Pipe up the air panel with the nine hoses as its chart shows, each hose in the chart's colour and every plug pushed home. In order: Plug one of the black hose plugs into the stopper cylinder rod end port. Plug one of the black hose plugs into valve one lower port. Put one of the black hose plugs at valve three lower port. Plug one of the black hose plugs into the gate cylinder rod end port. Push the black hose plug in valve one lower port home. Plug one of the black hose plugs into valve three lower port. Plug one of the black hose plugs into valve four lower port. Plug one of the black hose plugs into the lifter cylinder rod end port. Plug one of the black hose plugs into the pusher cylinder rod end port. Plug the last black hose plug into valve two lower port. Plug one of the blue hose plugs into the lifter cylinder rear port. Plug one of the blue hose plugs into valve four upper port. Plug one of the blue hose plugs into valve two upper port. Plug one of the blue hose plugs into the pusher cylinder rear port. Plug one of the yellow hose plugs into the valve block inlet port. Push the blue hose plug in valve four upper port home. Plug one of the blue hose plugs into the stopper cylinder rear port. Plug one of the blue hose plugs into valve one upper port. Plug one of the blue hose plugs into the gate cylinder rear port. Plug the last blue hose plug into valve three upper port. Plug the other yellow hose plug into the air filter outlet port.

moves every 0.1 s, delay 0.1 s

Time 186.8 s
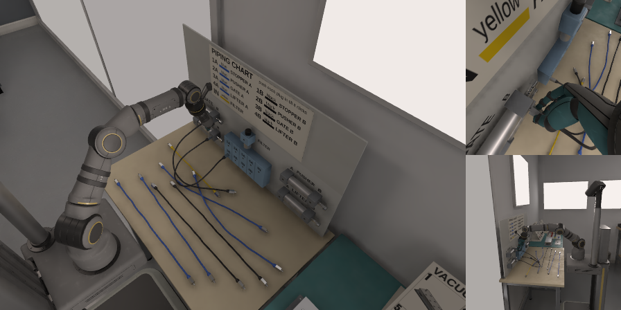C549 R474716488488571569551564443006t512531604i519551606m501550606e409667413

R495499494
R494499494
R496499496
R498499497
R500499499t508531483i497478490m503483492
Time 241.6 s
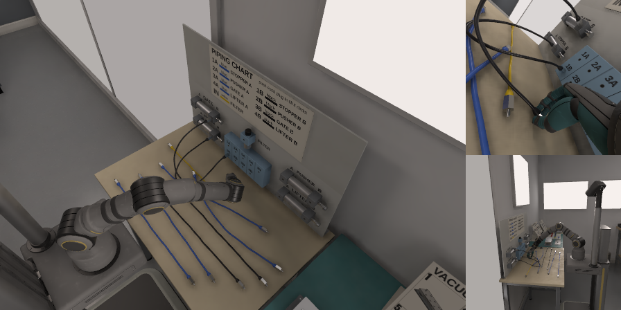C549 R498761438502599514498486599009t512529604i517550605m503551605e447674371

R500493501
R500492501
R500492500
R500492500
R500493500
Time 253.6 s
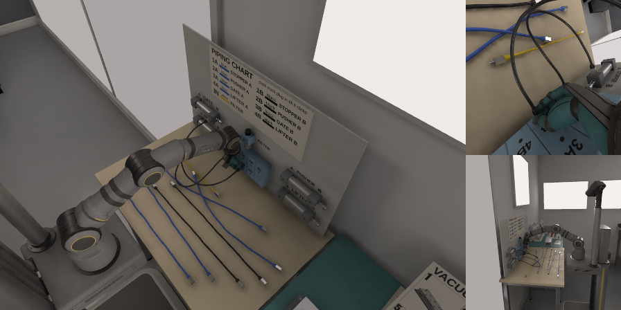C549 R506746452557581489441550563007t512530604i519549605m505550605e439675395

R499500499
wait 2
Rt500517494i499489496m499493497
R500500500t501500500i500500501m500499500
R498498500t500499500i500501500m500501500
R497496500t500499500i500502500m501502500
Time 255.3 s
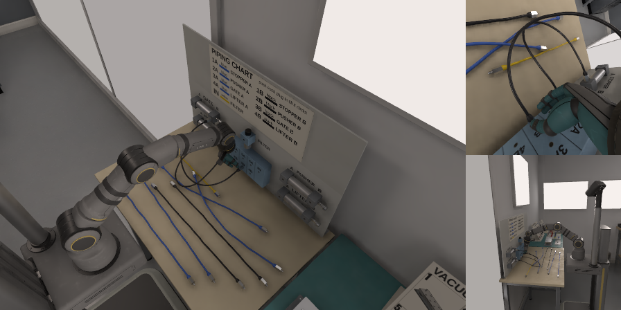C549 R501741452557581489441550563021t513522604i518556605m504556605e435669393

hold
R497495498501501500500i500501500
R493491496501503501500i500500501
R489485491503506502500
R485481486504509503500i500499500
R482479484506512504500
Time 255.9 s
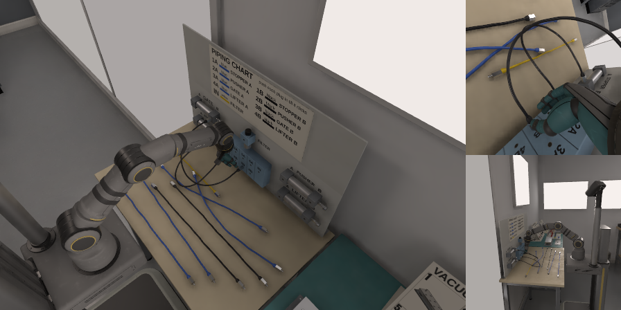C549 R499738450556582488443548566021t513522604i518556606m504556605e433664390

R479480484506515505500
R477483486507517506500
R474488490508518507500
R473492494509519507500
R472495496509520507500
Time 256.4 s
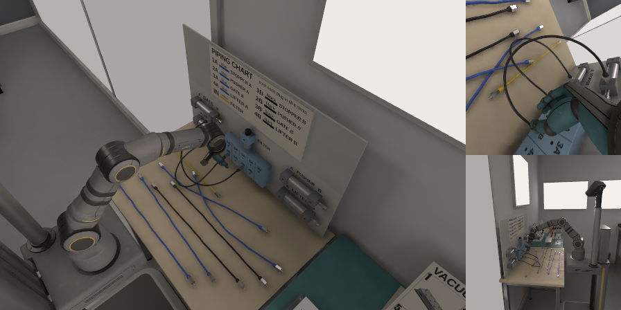C549 R491731445548586485454539580021t513522604i518555605m504556605e426656384

R472496498509520507500
R471497498509520508500
R471497498509520508500
R471498498509521508500
R471498498509521507500
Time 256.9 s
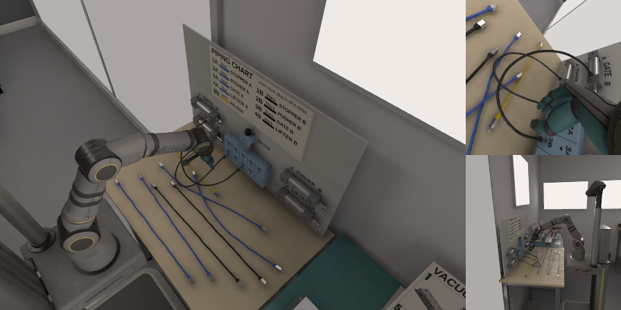C549 R479730444535592485475524594021t513522604i518555605m504556605e418649380

R472498498509520507500
R472497498509520507500
R472498498509520507500
R473498498508518507500
R476498498507516506500
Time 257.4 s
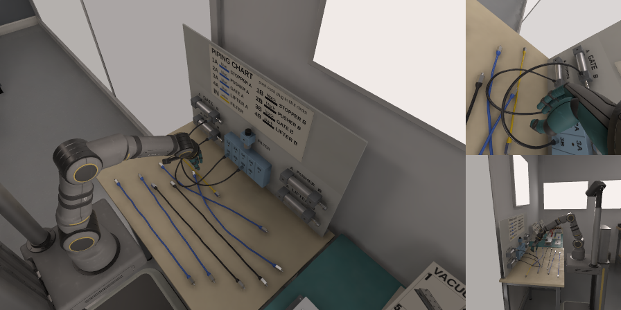C549 R466729443521597490504510599021t513522604i518555605m504556605e406644374

R482498499506513505500
R488499499504509503500
R494500499502505502500
hold
R499500500
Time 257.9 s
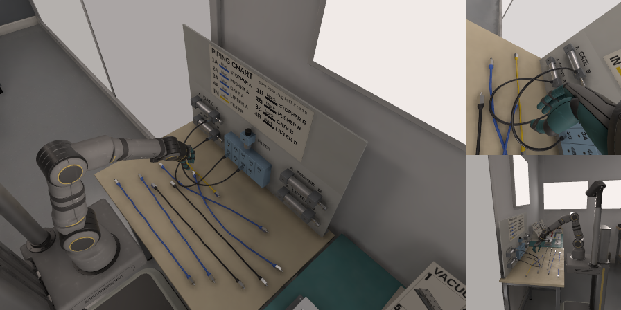C549 R460729443515599493518504598021t513522604i518555605m504556605e402643372

hold
hold
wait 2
R500500501 B500499500
R499500502 B500497500
R497500504 B500495500
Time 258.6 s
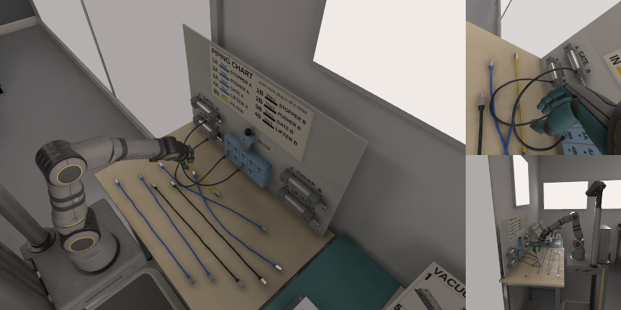C549 R459729443514599493518504598021t513522604i518555605m504556605e402643372

R495500506 B500493500
R493500508 B500491500
R492500510 B500489500
R492499511 B500487500
R490499513 B500486500
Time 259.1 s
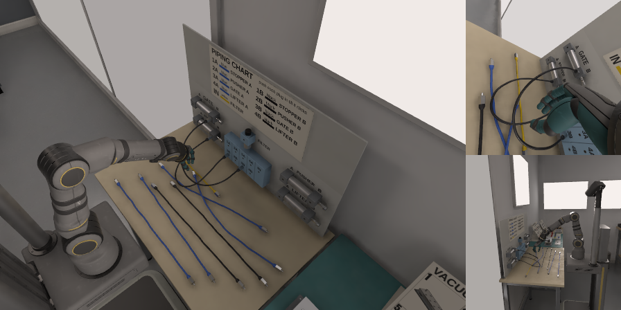C549 R460729442514599493518504598021t513522604i518555605m504556605e404643369

R489499514 B500486500
R488500515 B500485500
R487500516 B500484500
R487500515 B500484500
R487499516 B500484500
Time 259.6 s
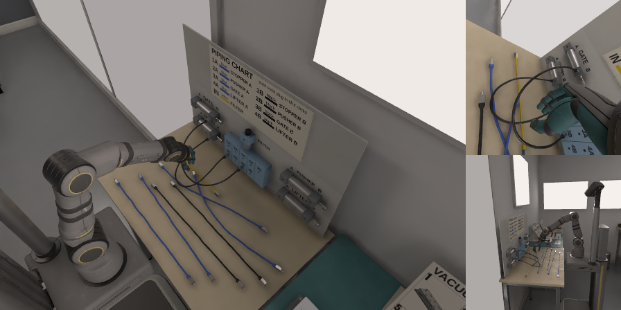C549 R460729442514599493518504598021t513522604i518555605m504556605e410643364

R487499516 B500485500
R488500515 B500486500
R488500514 B500486500
R489500513 B500487500
R491500511 B500489500
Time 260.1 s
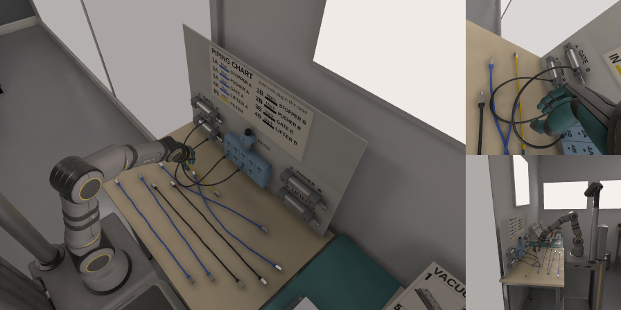C549 R460729442514599493518504598021t513522604i518555605m504556605e415643361

R492500510 B500491500
R494500509 B500493500
R495499506 B500495500
R497500504
hold
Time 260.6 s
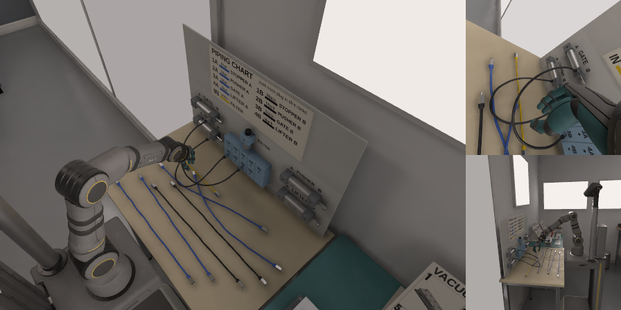C549 R460729442514599493518504598021t513522604i518555605m504556605e418644359

hold
hold
hold
R498501499501502501500
R494502499502504501500
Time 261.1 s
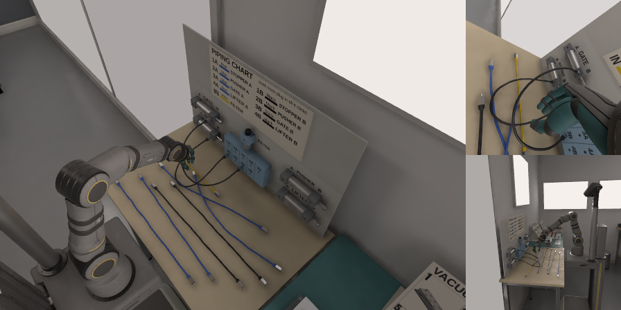C549 R459729443514599493518504598021t513522604i518555605m504556605e418644359

R487505499504507503500
R480508498505511504500
R473510498507515505500
R468512498508518506500
R468512498508517506500
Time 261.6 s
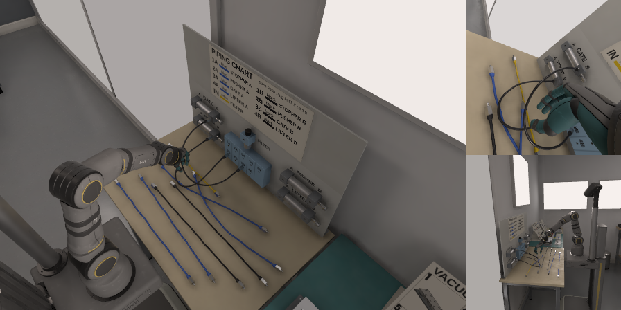C549 R452732442509600498531499595021t513522604i518555605m504556605e415643358

R469512498508516506500
R470511498508516506500
R470511498508516506500
R469511498508517507500
R468512499509518507500
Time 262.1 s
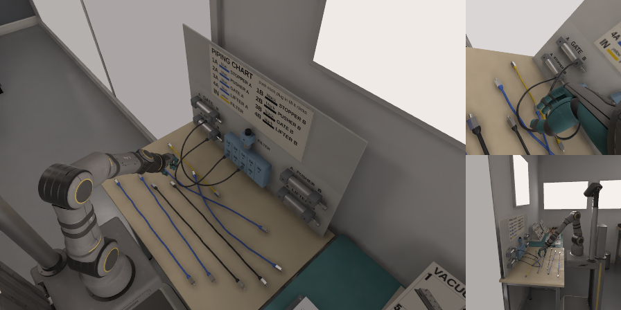C549 R438737441501600508554493584021t513522604i518555605m504556605e410642356

R467513499509518507500
R469515499509516506500
R472518499508514505500
R478521499505510503500
R484523499503506502500
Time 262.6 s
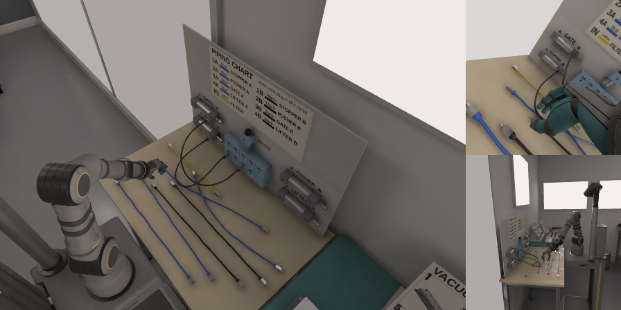C549 R427743441497598518570490570021t513522604i518555605m504556605e408643358

R489524500
R492523500
R495518500
R497513500
hold
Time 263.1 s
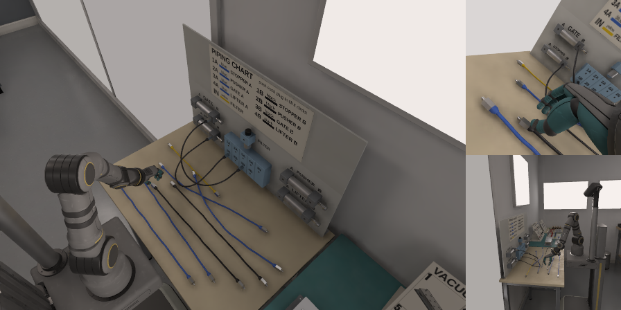C549 R422752441496598519573489568021t513522604i518555605m504556605e408645366

hold
R500501500
hold
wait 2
R501503499
R501506499500501500500
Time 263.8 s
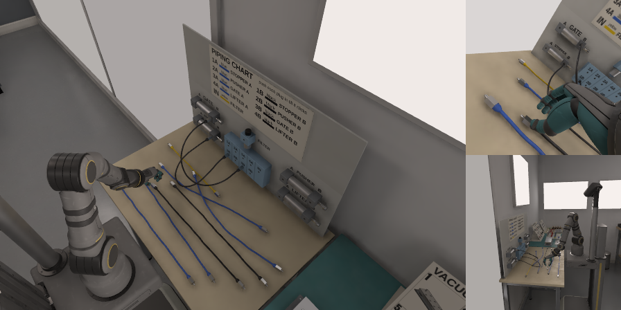C549 R422753441496598520573489568021t513522604i518555605m504556605e408646368

R501511499
R501513499
R501514500e498506513
R502513500
R501512500
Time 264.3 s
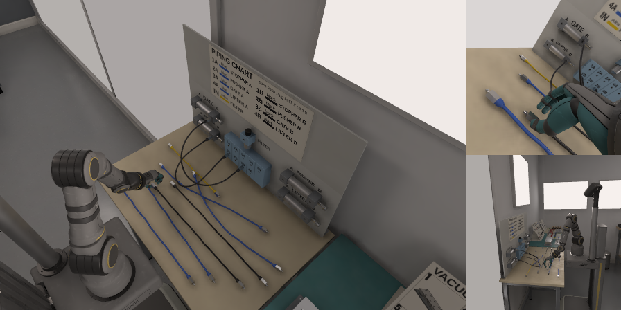C549 R422758441496598520573489567021t513522604i518555605m504556605e408648373

R501511499
R501508499
R501506499
hold
R501504500
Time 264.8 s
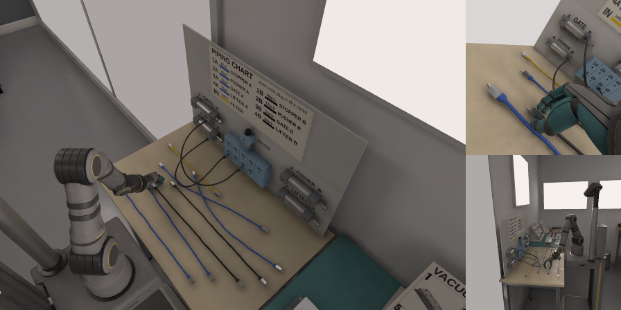C549 R422761441496598520573489567020t513523604i518555605m504556605e408649375

Rt499504500i500495500m499496500
hold
Ri500495500m500495500
Rt500503500i500495500m500495500
Rt500504500i500499500m500495500
Rt500499500m500495500
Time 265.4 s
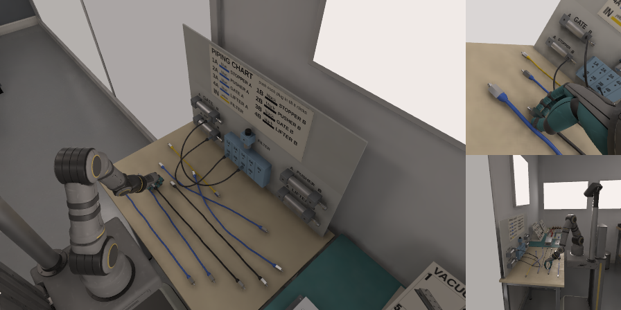C549 R422761441496598520573490567013t513525604i518551606m503551605e408649376

Rt500504499i500496499m500499499
Rt500509497i499492497m500497498
Rt501515496i499489497m500496498
hold
hold
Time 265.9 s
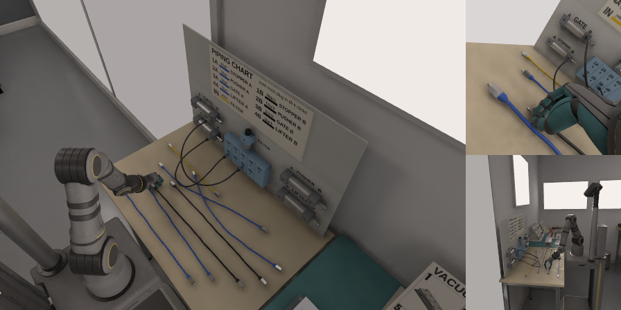C549 R422761441496598520573489567010t513526604i518549606m503549605e408649376

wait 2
R501502500
R501501500
R501499500
R501498500
R501496500
R501495500
R501494500t501509497i500493497
R502494500t500502499i500497498m501498499
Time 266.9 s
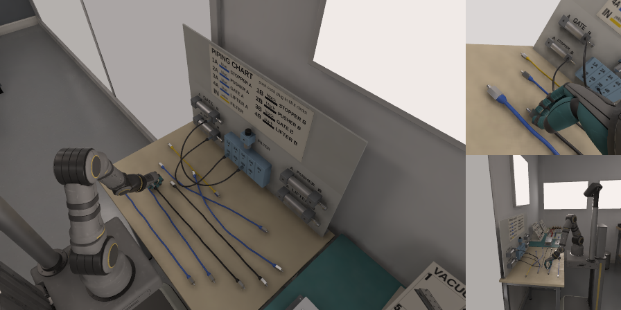C549 R422760441496598520573489567005t513530604i517547605m503548605e408649374

R503493501t500501500i500497499m501498499
R503491502t500502500m500499500
R503490502t500503499i500498500
R503492502t500504499i500497499m500499500
R502495501t499500502i500499501m500497501
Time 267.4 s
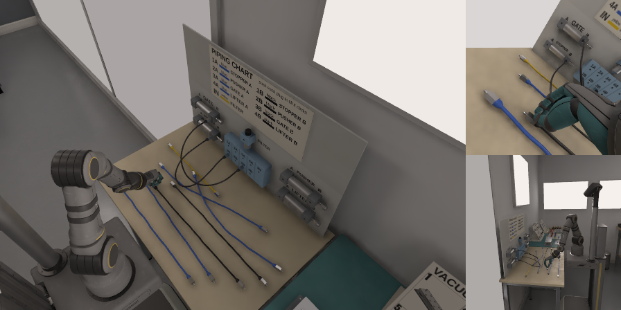C549 R422757441496598520573489567000t513533603i518543604m503546604e408647372

Ri500499501
Rt500501501m500497501
Rt500503500m500499500
Rt501506498i500496499m500498499
Rt501511496i499492497m500497498
Rt501512495i499491496m500496498
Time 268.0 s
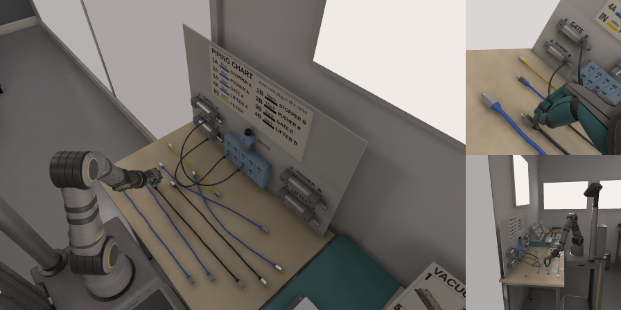C549 R423756442496598520573489567000t512536604i518542605m503541604e408647371

R501500500499500501500t501508497i499494498m500499499
R501500500497500501500t501501499i500500499m500503500
R501501500493500501500t501493501i500509501m500509501
R501502500490501501500t501496501i500504500m500505501
R500502501488500501500t500492501i500508500m500508501
R500502501487500501500t500497500i500502499m500502500
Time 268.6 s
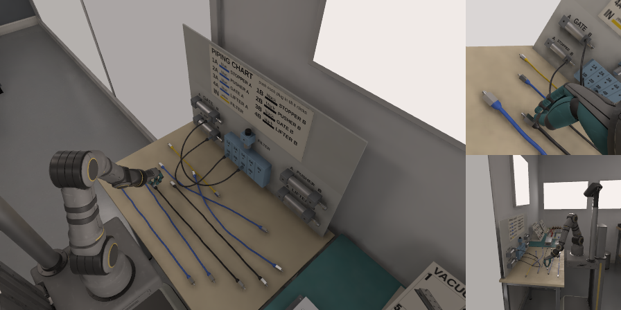C549 R423756442496599514574494567002t513532604i518547606m503547605e408647371

R500503501488500501500t500492500i500507500m500507500
R500505500490500501500i500506500m500506500
R500507500493500501500
R500508500
R500509500
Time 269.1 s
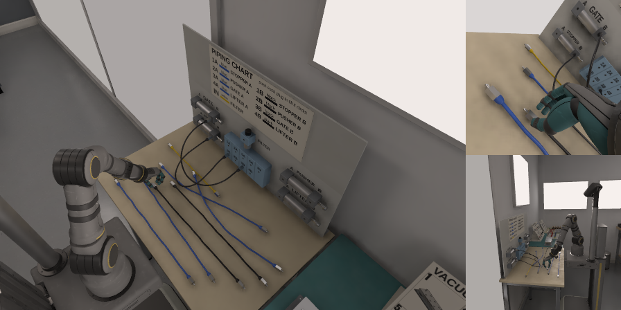C549 R422758441495600499574505567018t513524604i518555605m503555605e408648374

R501509499
R501507499
R501505499
hold
hold
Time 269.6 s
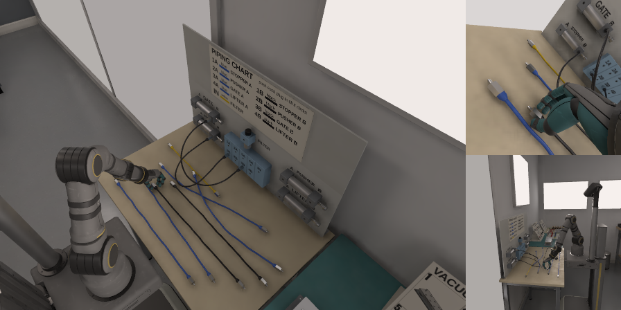C549 R422761441494600497574506567019t513523604i518555605m503556605e408650377

hold
Rt500503500i500498500m500498500
Rt500505500i500496500m500495500
Rt500505500
Rt500505500i500495500m500495500
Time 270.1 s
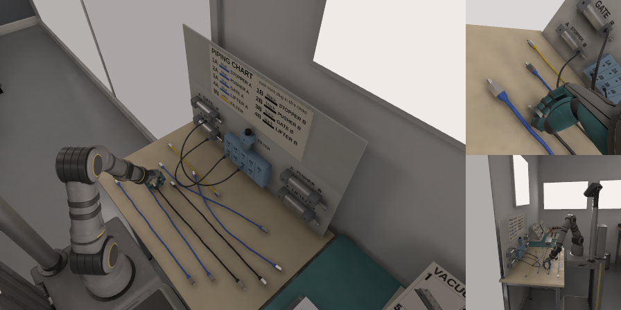C549 R422761441495600497574506567013t513527605i518554605m503552605e408650377

Rt500499500i500499500m500495500
Rt500503499i500498499m500499499
Rt501508497i500495498m500499499
Rt501514495i499492497m500498498
Rt501514495i499492497
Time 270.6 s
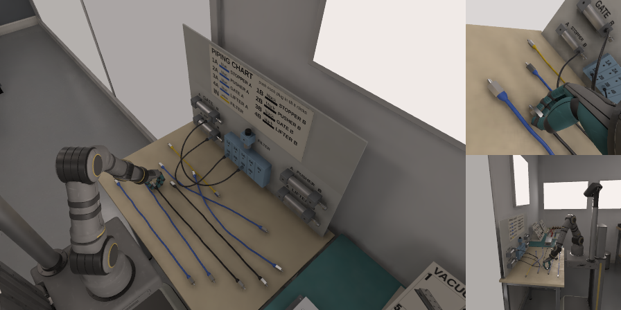C549 R422761441495600497574506567010t513528604i518552605m503551605e408650377

Rt501513496m501496499
Ri500492498
hold
hold
hold
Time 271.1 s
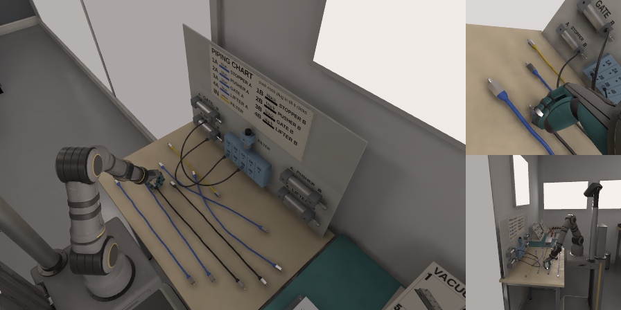C549 R422761441494600497574506567010t513529604i518551605m504550605e408650377

hold
R501499500
R501498500
R501496500
R501495500
R501494500
R501494500
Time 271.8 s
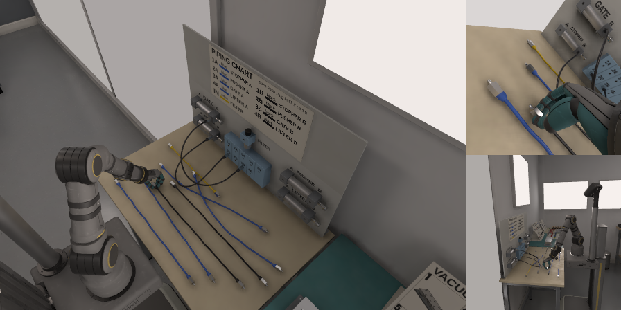C549 R422760441494600497574506567010t513529604i518551605m504550605e408649376

R501493500
R502491500
R503490500
R504490499
R504492499
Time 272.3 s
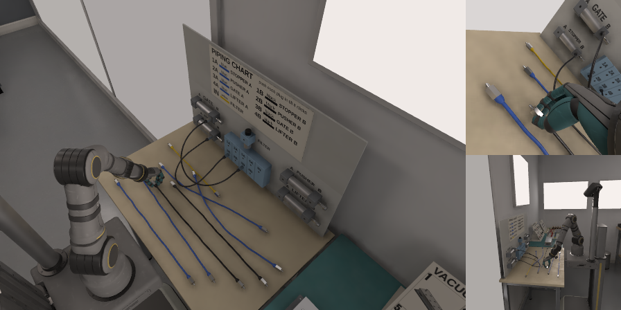C549 R423757441494600497574506567009t513529604i518551605m504550605e409648373

hold
hold
R501499500
hold
Rm500496498
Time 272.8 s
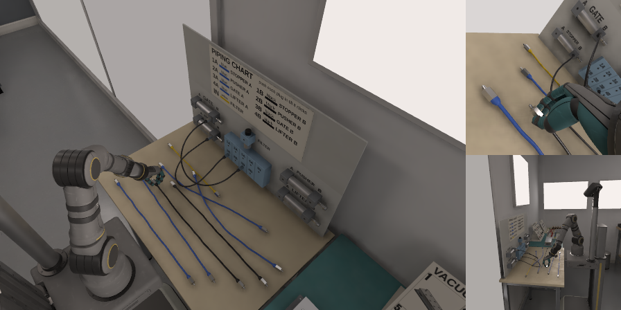C549 R423756441494600497574506567009t513529604i518551605m504551605e409647372

hold
Rt502516495i499490497m500494497
Rt504526488i499484493m500491495
Rt505532483i499479490m500489494
hold
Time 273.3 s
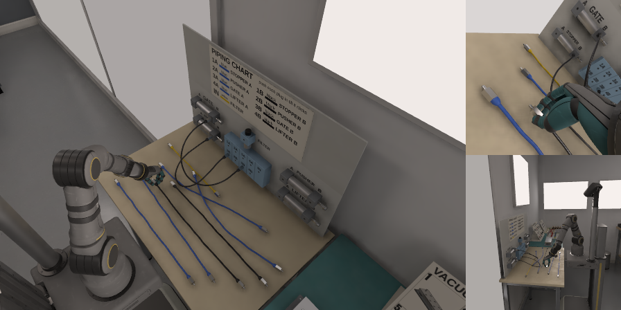C549 R423756441494600497574506567008t513529604i518551605m504550604e409648372

Rt504532482i499479490m500488495
Rm501490495
Ri502478490m501491496
hold
hold
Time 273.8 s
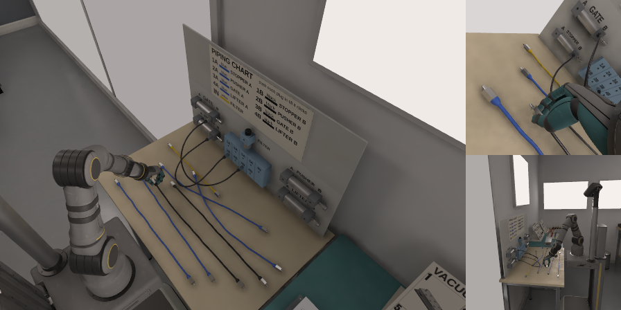C549 R423756441494600497574506567007t514530604i516551605m504549604e409648372

hold
R504497498500502500500
R507493497501504500500
R515486493502508500500
R522479490503512499500
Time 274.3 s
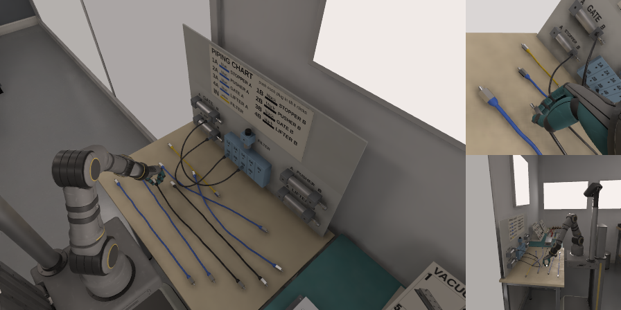C549 R424755441494600498575506565007t514530604i515551605m504549604e409647372

R528473487503517499500t502532482m500490495
R532468486504520499500
R535468485504521499500
R537470485504522499500
R538476486504522499500t501531483i501477489
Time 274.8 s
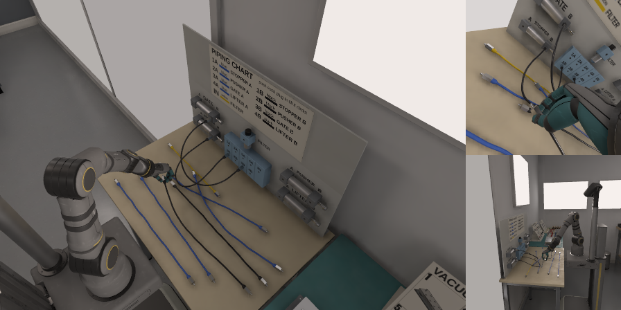C549 R438742436496600505590501543007t514530604i515551605m503549604e409644361

R540482488504523499500
R540489489504523499500
R541495490504523498500i499479490
R540498491504523498500
R540499491504523498500
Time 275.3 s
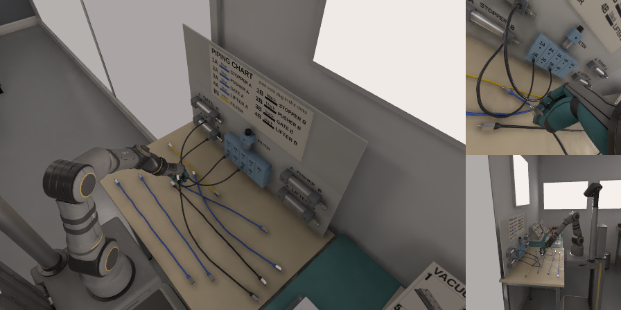C549 R452738432500599511599499516007t512530604i519550605m503550605e411643360

R541499491505523499500
R541500491505523499500
R541500491505523498500
R540500491504523498500
R540499491504522498500
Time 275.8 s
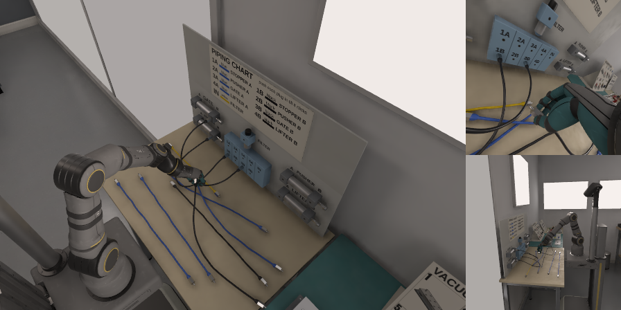C549 R468738429506598516599497483007t511530604i519550605m503551605e414645365

R540499491504522499500t506531483i497481491m501487494
R540500492505522499500
R540501494505522499500
R539504499504521498500
R538506504504519498500
